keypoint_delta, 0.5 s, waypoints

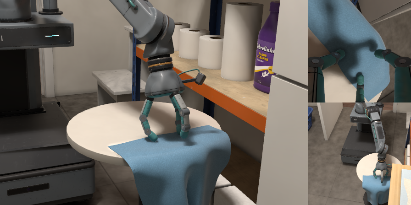R 54 408 980, 20 94 -28, -46 -17 -87, 73, tips 0 -45 147, 39 22 147, -37 23 146. Camera 896, 1 32 95, 100 -3 0

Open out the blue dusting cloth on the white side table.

R471503540467503552466523540t500494498i499501500m498499500
